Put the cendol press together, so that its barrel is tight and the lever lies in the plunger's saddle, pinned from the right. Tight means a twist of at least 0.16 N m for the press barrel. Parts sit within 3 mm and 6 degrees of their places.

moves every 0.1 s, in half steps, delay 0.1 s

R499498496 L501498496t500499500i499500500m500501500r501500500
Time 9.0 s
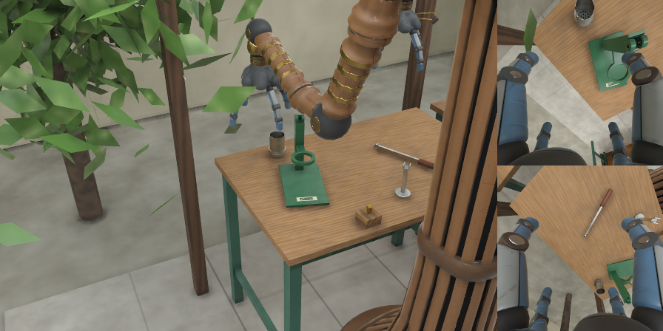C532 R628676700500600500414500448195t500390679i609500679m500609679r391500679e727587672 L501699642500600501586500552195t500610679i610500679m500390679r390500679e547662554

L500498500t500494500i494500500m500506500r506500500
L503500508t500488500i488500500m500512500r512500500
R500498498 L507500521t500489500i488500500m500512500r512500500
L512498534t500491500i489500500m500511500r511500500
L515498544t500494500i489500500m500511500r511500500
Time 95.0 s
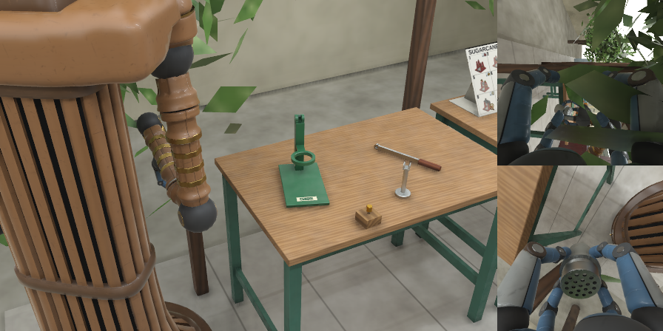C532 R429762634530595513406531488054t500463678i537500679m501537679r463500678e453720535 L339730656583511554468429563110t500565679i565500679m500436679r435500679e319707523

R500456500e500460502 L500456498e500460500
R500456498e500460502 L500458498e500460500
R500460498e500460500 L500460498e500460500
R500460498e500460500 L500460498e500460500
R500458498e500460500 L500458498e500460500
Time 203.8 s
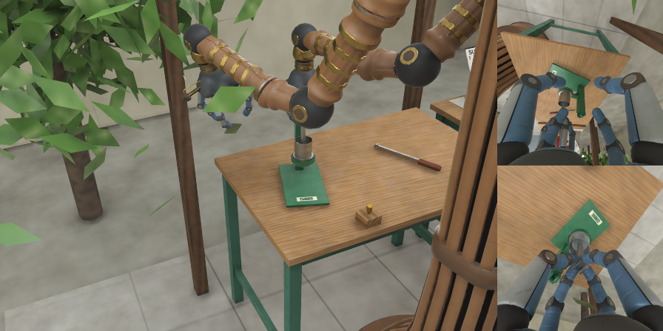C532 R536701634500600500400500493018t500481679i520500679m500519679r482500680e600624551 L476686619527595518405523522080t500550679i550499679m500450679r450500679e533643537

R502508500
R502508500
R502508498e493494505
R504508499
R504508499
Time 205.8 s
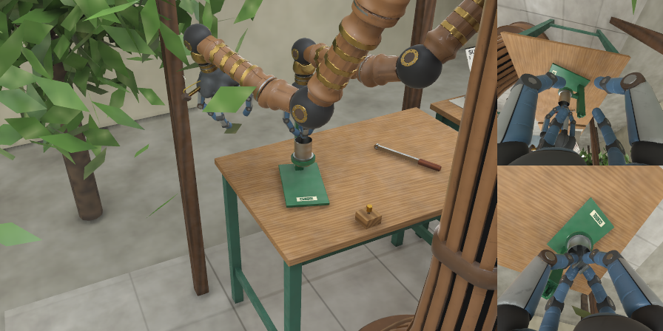C532 R536713634500600500400500493018t500481679i520500679m500519679r482500679e601626553 L476686619527595518405523522080t500550679i550499679m500450679r450500679e533643537

R504502501
R504504499
R502496498
hold
R502498500
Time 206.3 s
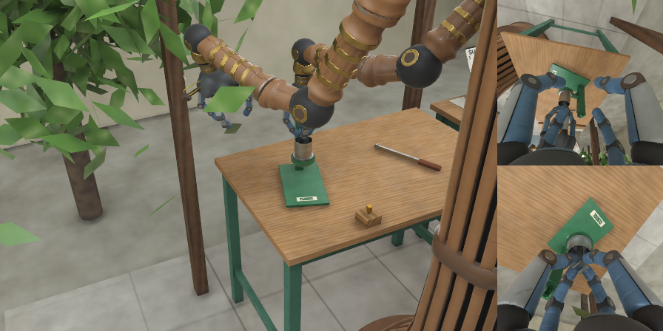C532 R536713634500600500400500493018t500481679i520500679m500519679r482500679e601626554 L476686619527595518405523522080t500550679i550499679m500450679r450500679e533643537

hold
hold
hold
R506498499
hold
R506498497
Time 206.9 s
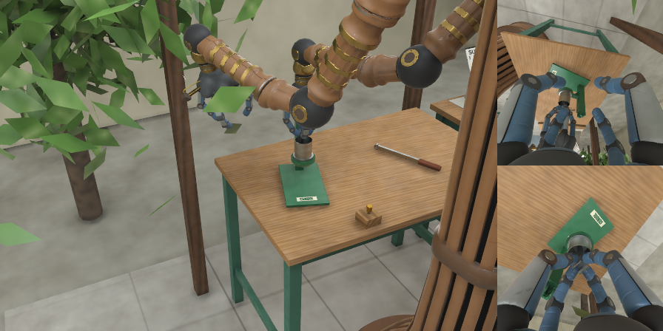C532 R536713634500600500400500493018t500481679i520500679m500519679r482500679e602626554 L476686619527595518405523522080t500550679i550499679m500450679r450500679e533643537

R506498497500502500500
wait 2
Rt500505497i493500496m499491495r508501496
Rt500502499i498500499m500497498r503500499
Rt500499500i501500500m500501500r499500500
Rt500499500i501500500m500501500r499500500
Rt500498500i502500500m500502500r498500500
Rt500498500i503500500m500502500r498500500
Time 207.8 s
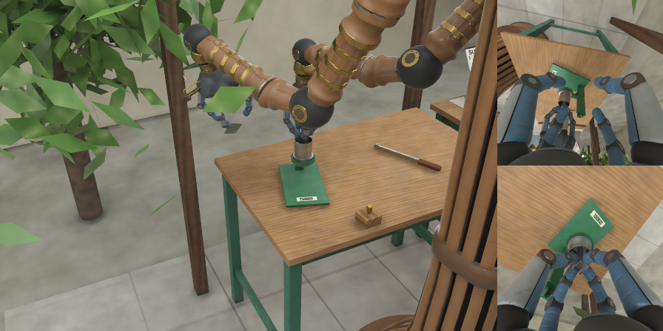C532 R537713634500600500400500494022t500479679i521500679m500520679r480500680e602626553 L476686619527595518405523522080t500550679i550499679m500450679r450500679e533643537

Rt500495500i506500500m500506500r493500500
Rt500489500i511500500m500511500r487500499
Rt500485500i515500500m500515500r483500499
Ri512500500r487500500
Ri507500500m500508500r493500500
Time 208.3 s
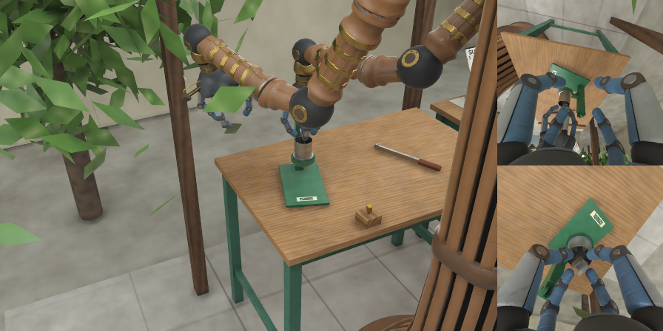C532 R537713634500600500400500494047t500466679i533500679m500532679r466500679e602626553 L476686619527595518405523522080t500550679i550499679m500450679r450500679e533643537

hold
hold
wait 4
R504494499
R504488499
R506480499
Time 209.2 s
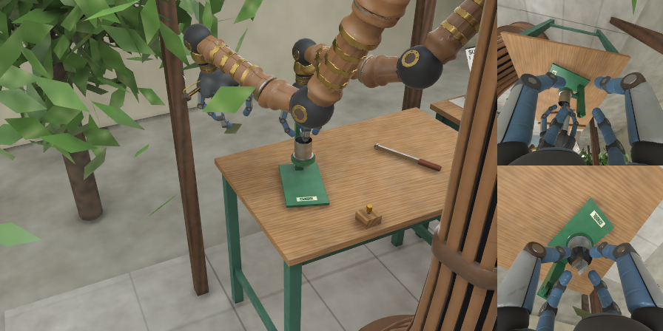C532 R537713634500600500400500494056t500462679i538500679m500538679r462500679e602626553 L476686619527595518405523522080t500550679i550499679m500450679r450500679e533643537

R506470499
R506464499
R508460497
R508464497
R506468499e488488498
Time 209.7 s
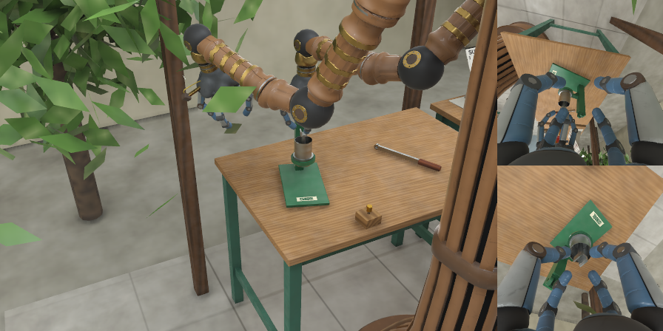C532 R538705634499600500400499494056t500462679i538500679m500538679r462500679e602626551 L476686619527595518405523522080t500550679i550499679m500450679r450500679e533643537

R504476499
R504486497
R504494499
hold
hold
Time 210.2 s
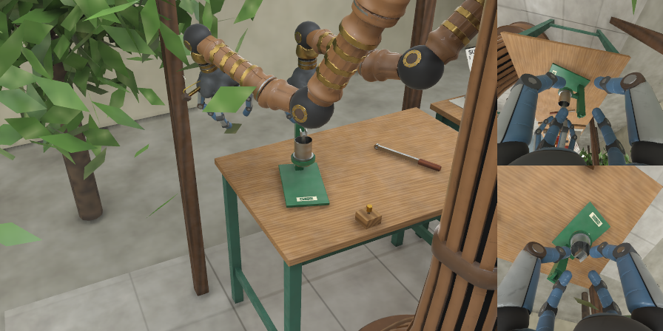C532 R538699633500600500400500494056t500462679i538500679m500538679r462500679e601625549 L476686619527595518405523522080t500550679i550499679m500450679r450500679e533643537

R512498502t500494500i506500500m500505500r495500500
R524498503m500506500r494500500
R546500504
R566500506e525520491
R578500508
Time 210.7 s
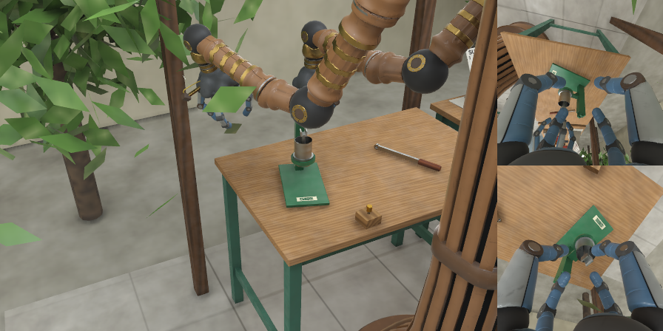C532 R546700634500600500400500494067t500457679i543500679m500543679r457500679e604627548 L476686619527595518405523522080t500550679i550499679m500450679r450500679e533643537

R588502509500502500500
R590504509e539528495
R589504511
R589508511498502498500
R587512513e536522503
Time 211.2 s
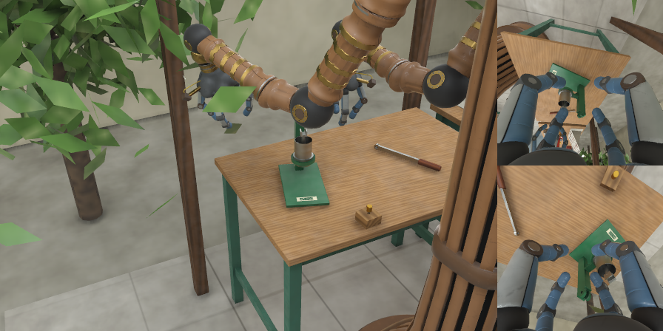C532 R569700637499600501400499494068t500457679i544500679m500544679r456500679e617636545 L476686619527595518405523522080t500550679i550499679m500450679r450500679e533643537

R585516517
R582520518
R580526518e530516506
R580528520e495496495
R582532522e467482492
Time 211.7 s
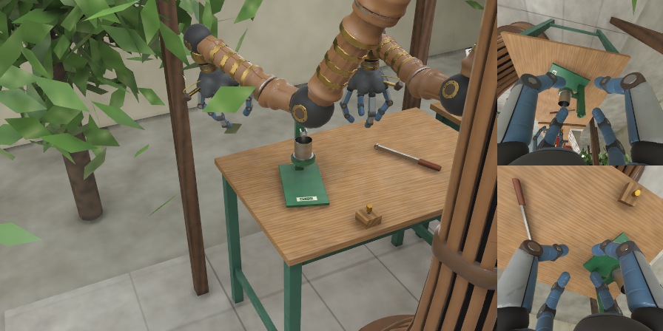C532 R592706642499600500400499495068t500457679i544500679m500544679r456500679e628642544 L476686619527595518405523522080t500550679i550499679m500450679r450500679e533643537

R580532520e484492500
R578532520e493498507
R580534520e489498511
R580536520
R580536520
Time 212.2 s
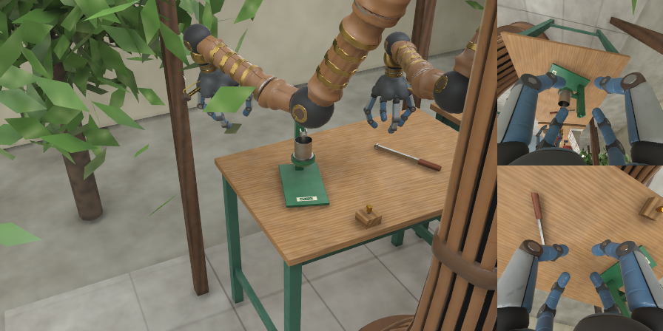C532 R614716648499600500400499495068t500457679i544500679m500544679r456500679e624640544 L476686619527595518405523522080t500550679i550499679m500450679r450500679e533643537

R580534522
R580534522
R580534522
R578534524
R574534521
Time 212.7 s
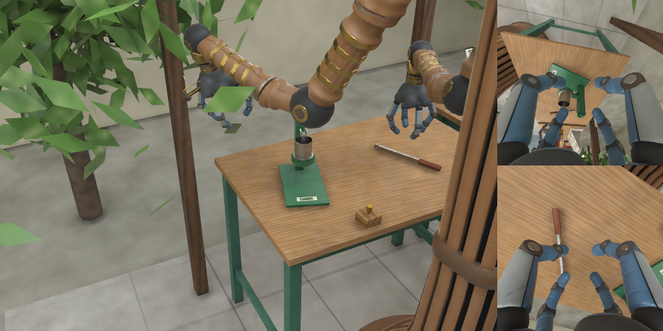C532 R635726654500600500400500495068t500457679i544500679m500544679r456500679e632645550 L476686619527595518405523522080t500550679i550499679m500450679r450500679e533643537

R574538519
R564544516
R555552513
R545558510
R535562508
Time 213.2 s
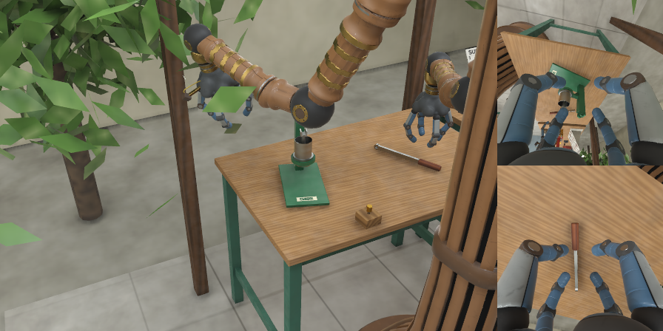C532 R653739659500600499400500495068t500457679i544500679m500544679r456500679e640649558 L476686619527595518405523522080t500550679i550499679m500450679r450500679e533643537

R522564505
R508560501
R502544498
R502524498
R500510498
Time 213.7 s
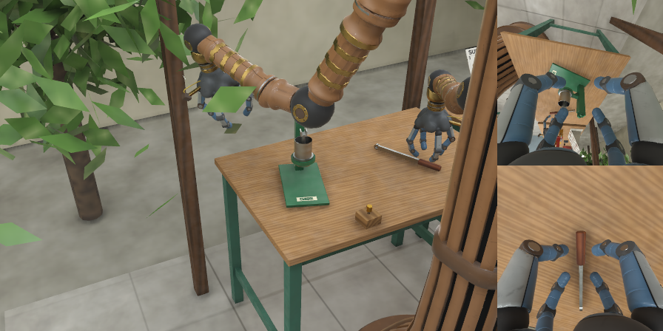C532 R656755660500600499400500495068t500457679i544500679m500544679r456500679e646651562 L476686619527595518405523522080t500550679i550499679m500450679r450500679e533643537

hold
hold
R502498498
hold
R502504498
R500508498
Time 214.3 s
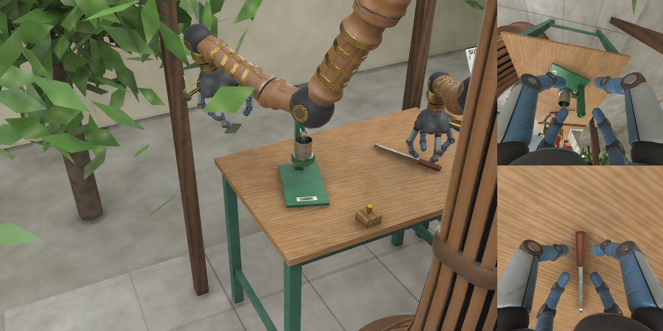C532 R656756660500600500400500495068t500457679i544500679m500544679r456500679e646651562 L476686619527595518405523522080t500550679i550499679m500450679r450500679e533643537

R500510498e514502504
R500510498
R502510498
R502508498
R500508498
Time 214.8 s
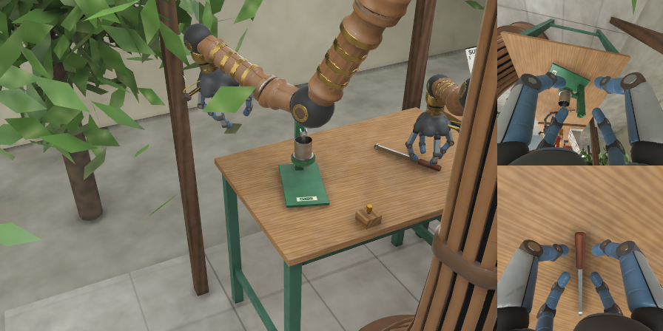C532 R656758660500600500400500495068t500457679i544500679m500544679r456500679e648652563 L476686619527595518405523522080t500550679i550499679m500450679r450500679e533643537

R500510498
R502508498
R502508500
R502508500
R502508498
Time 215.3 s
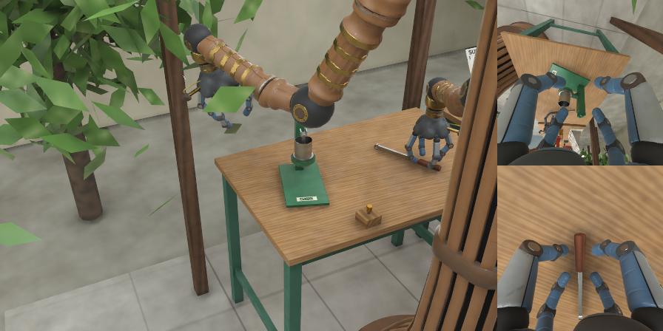C532 R656761660500600500400500495068t500457679i544500679m500544679r456500679e649652564 L476686619527595518405523522080t500550679i550499679m500450679r450500679e533643537

R502508498
R502508498
R500510498
R500510498
R502508498
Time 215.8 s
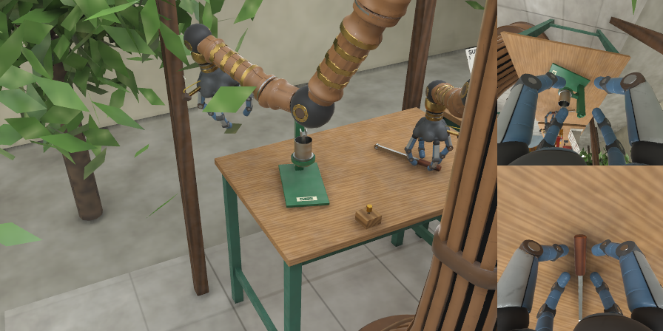C532 R656764660500600500400500495068t500457679i544500679m500544679r456500679e650652565 L476686619527595518405523522080t500550679i550499679m500450679r450500679e533643537

R502508498
hold
hold
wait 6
Rt500505500i496500500m500495500r504500500
Ri495500500r505500500
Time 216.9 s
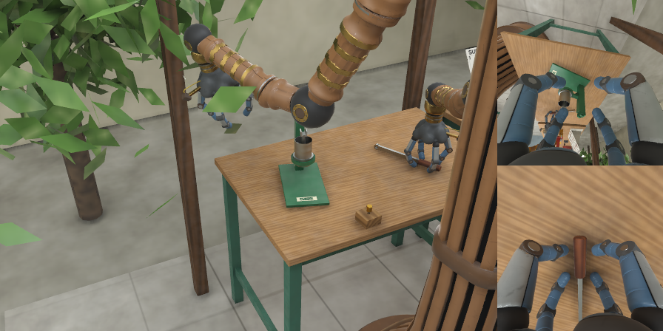C532 R656766660500600500400500495068t500457679i544500679m500544679r456500679e651652565 L476686619527595518405523522080t500550679i550499679m500450679r450500679e533643537

Rt500505500m500495500
Rt500505500i495500500m500495500r505500500
Rt500505500i495500500m500495500r505500500
Rt500505500i495500500m500495500r505500500
Rt500505500i495500500m500495500r505500500
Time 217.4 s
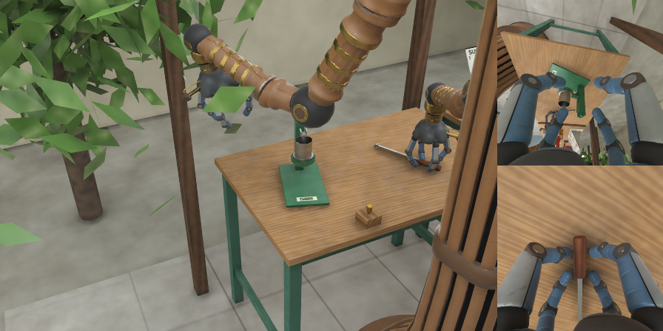C532 R656766660500600500400500495053t500464679i537500679m500537679r463500679e651652565 L476686619527595518405523522080t500550679i550499679m500450679r450500679e533643537

Rt500505500i495500500m500495500r505500500
Rt500505500i495500500m500495500r505500500
Rt500505500i495500500m500495500r505500500
Rt500501500i495500500m500495500r505500500
Rt500499500i495500500m500499500r505500500
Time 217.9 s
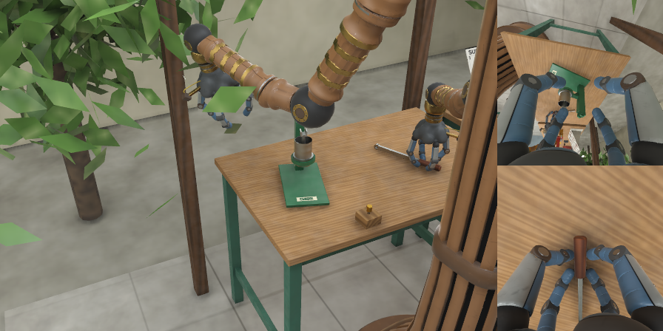C532 R656766660500600500400500495039t500471679i530500679m500530679r470500679e651652565 L476686619527595518405523522080t500550679i550499679m500450679r450500679e533643537

Ri500500499r502500500
Rt500506498i495499498m500494498r505500498
Rt500509497i490499495m500489495r510500495
Rt500511495i485499493m500485493r514500493
Rr512501494
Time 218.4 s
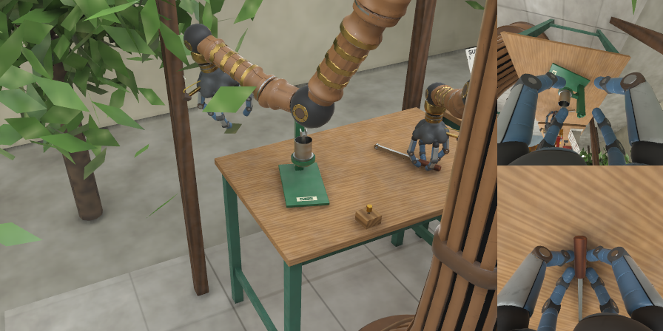C532 R656766660500600500400500495034t500473679i527501679m501527679r474499678e651652565 L476686619527595518405523522080t500550679i550499679m500450679r450500679e533643537

R502498500m497488494r510503495
Ri488497494m496489495r508504496
R502496498i488496494
hold
R502494498
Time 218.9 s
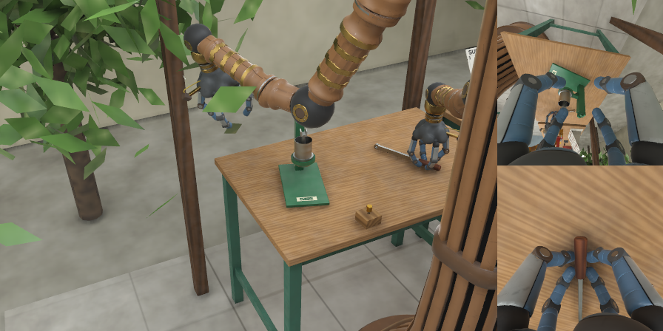C532 R656766660500600500400500495032t500475678i526502678m502526678r476498677e651652565 L476686619527595518405523522080t500550679i550499679m500450679r450500679e533643537

R502492498
R502490498i488495495m495489495r508505496
R502488498
R502486500
R500486500i488493494m495488494r508506496
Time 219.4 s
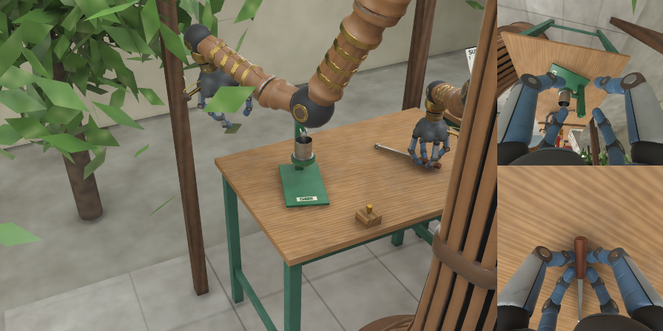C532 R656764660500600500400500495032t500475678i526503678m502526678r476498677e650652565 L476686619527595518405523522080t500550679i550499679m500450679r450500679e533643537

R500486498
R502486498
R502490498m494489495r508507496
hold
Ri489492494m493490495
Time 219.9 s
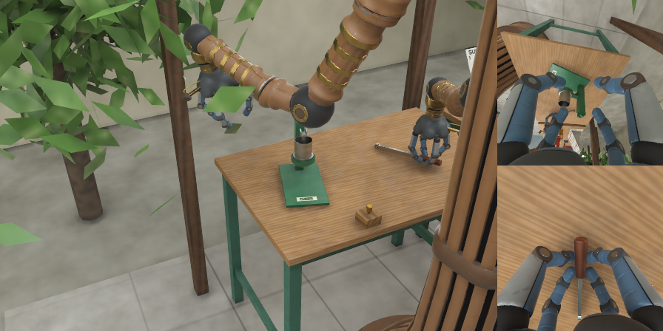C532 R656761660500600500400500495031t500475678i525503678m502525678r476498677e649652564 L476686619527595518405523522080t500550679i550499679m500450679r450500679e533643537

hold
hold
Ri489491495r508508496
hold
hold
hold
hold
R500498500m492490495
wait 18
R500496498t501508496m491490495
R500492498
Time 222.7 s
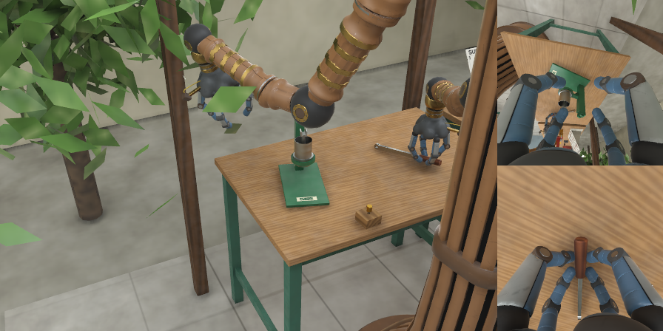C532 R656761660500600500400500495031t500475678i526502678m502525678r476498677e649652564 L476686619527595518405523522080t500550679i550499679m500450679r450500679e533643537

R502490498
R502490498
R502490498
R502490498
R502490498
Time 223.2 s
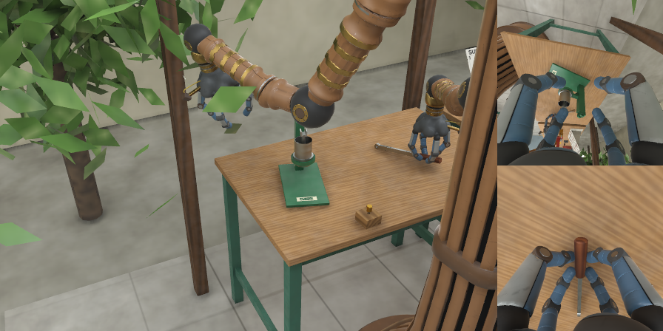C532 R656759660500600500400500495031t500475678i525503678m501525678r476499677e648652563 L476686619527595518405523522080t500550679i550499679m500450679r450500679e533643537

R500490498
R502492498
hold
hold
hold
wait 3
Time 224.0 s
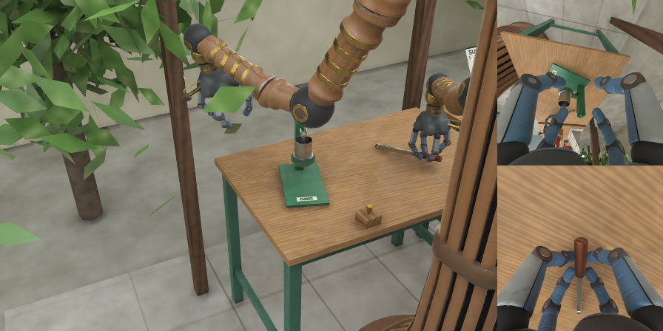C532 R656757660500600500400500495031t500475678i525503678m501525678r476499678e647651563 L476686619527595518405523522080t500550679i550499679m500450679r450500679e533643537

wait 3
R502502500
R502506498
R502508498
R500510498
R500510498502502500500
R500508498t501508496i489490494
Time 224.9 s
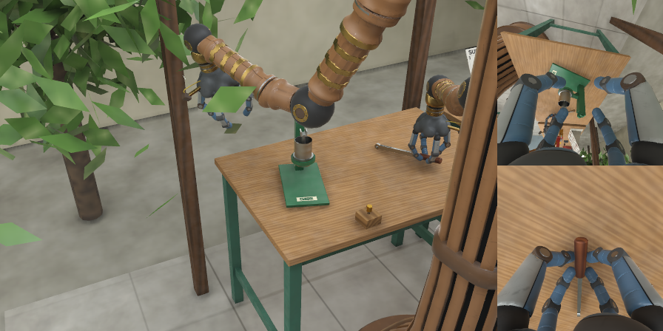C532 R656759660500600500400500495031t500475678i525502678m501525678r476499677e648652563 L476686619527595518405523522080t500550679i550499679m500450679r450500679e533643537

R500508498t501509496
R502510498t501509496
R502512498
R502510498t501509495
R502508500t501509495m492491496
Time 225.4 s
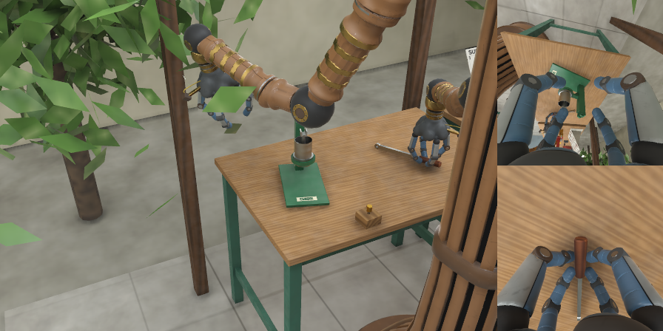C532 R656762660500600501400500496031t500474678i526502678m501525677r476498677e648652564 L476686619527595518405523522080t500550679i550499679m500450679r450500679e533643537

R502506500t501510495
R502506498498500498500t501509495
R502506498t501509496i488491494
R502506498t501509496
R502504498t501509496
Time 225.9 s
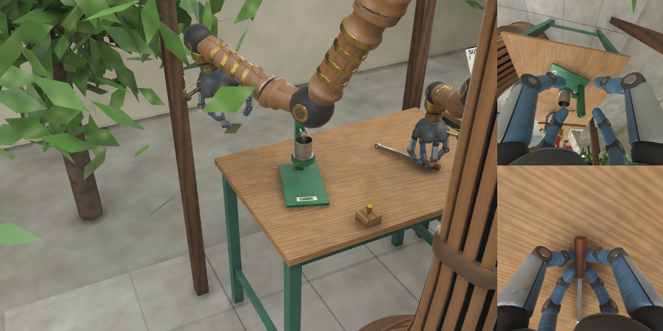C532 R656765660500600501400500496031t500474678i526501678m501525677r476498677e650652565 L476686619527595518405523522080t500550679i550499679m500450679r450500679e533643537

R502504498t501509496
Rt501509496
R502498498t501509496
Rt501509496
Rt501509495
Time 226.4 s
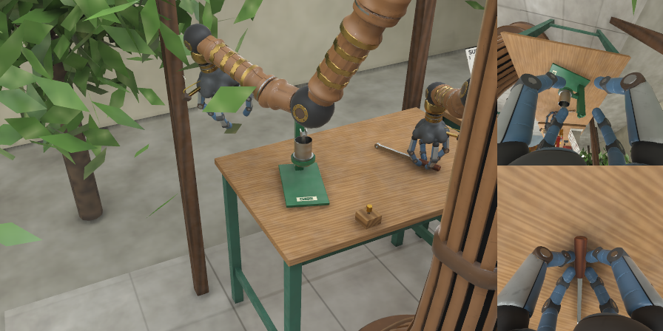C532 R656765660500600501400500496031t500475678i525501678m501525677r476498677e650652565 L476686619527595518405523522080t500550679i550499679m500450679r450500679e533643537

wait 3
R500500498500500500500t501506497i492496496m496494497r505504498
Rt500501499i498499499m499499499r501501499
Rt500499500i501500500m500501500r499500500
Rt500499500i502500500m500502500r498501500
Rt500498500i502499500m499502500r498501500
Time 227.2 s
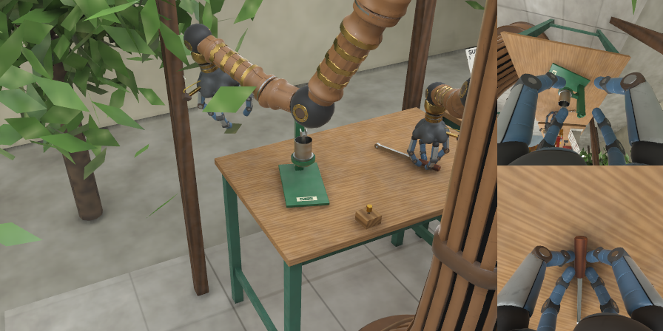C532 R656765660500600501400500496033t500473678i527502678m502526677r475497677e650652565 L476686619527595518405523522080t500550679i550499679m500450679r450500679e533643537

Rt500497500i503499500m499503500r497501500
Rt500492500i508498500m499508501r492501501
Rt500491500i508498500m499509501r490502501
Rt500494500m499506501r492502501
Ri503499501r496501501
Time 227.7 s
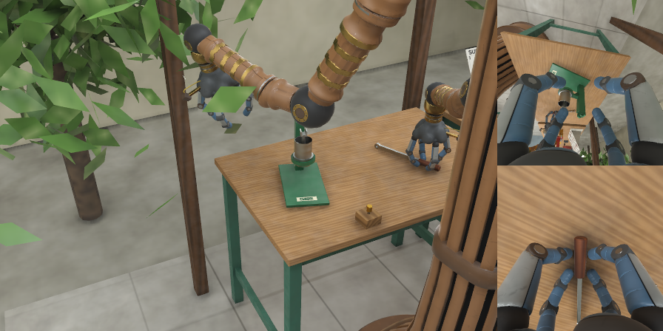C532 R656765660500600500400500496050t500465678i534501678m501534678r466499678e650652565 L476686619527595518405523522080t500550679i550499679m500450679r450500679e533643537

hold
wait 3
R502496498
R502490498
R500482498
R500470500
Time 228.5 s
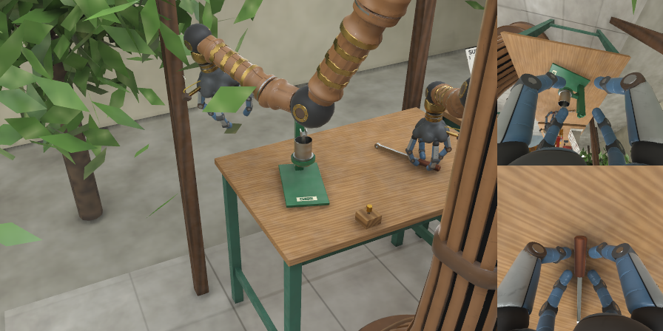C532 R656764660500600500400500496052t500464678i536500679m500535678r464500679e649652565 L476686619527595518405523522080t500550679i550499679m500450679r450500679e533643537

R496466503
R484472514
R472482527
R467494534
R465500536500500502500
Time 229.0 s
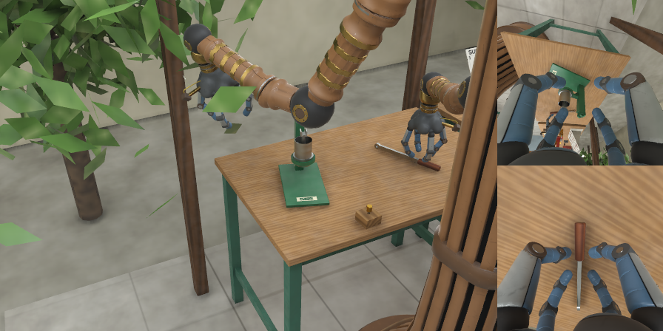C532 R651757665501600500400501496052t500464678i536500679m500535678r464500679e648652565 L476686619527595518405523522080t500550679i550499679m500450679r450500679e533643537

R468502530
R473500523
R475500521
R471500525e463488534
R468498528
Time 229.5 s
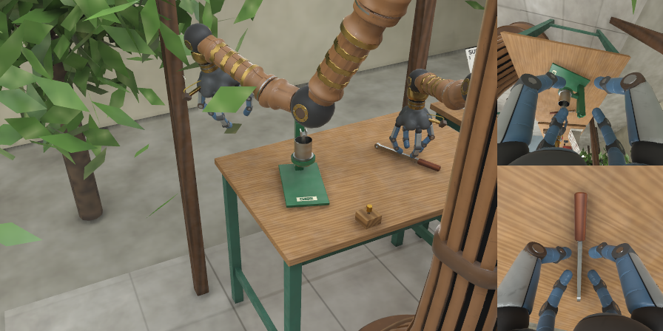C532 R642758673500600500400500496052t500464678i536500679m500535678r464500679e654653575 L476686619527595518405523522080t500550679i550499679m500450679r450500679e533643537

R463498534
R461500537502502500500
R461498537
R466498532
R475498523
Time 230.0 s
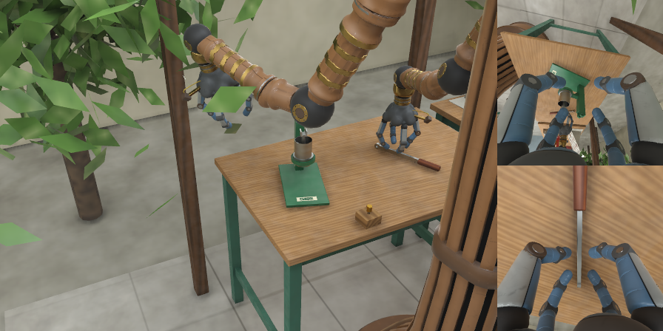C532 R632758682500600500400500497052t500464678i536500679m500535678r464500679e641647586 L476686619527595518405523522080t500550679i550499679m500450679r450500679e533643537

R484498516
R493498507
hold
R500498498
hold
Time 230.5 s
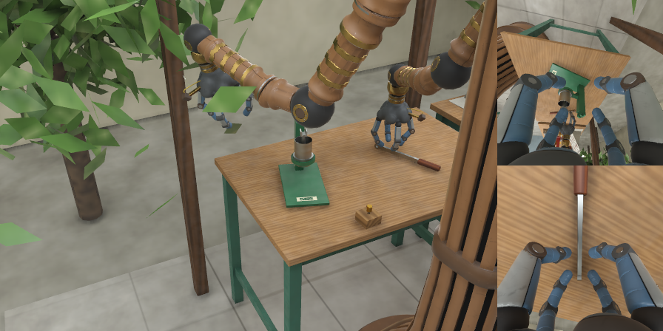C532 R628758686500600500400500497052t500464678i536500679m500535678r464500679e637645591 L476686619527595518405523522080t500550679i550499679m500450679r450500679e533643537

hold
R502502498t500504500i496500500m500496500r504500500
R500506500
R500508500i496500500m500497500
R502510500i496500499m500496499r504500499
R504510501i499500500m500500501r501500500
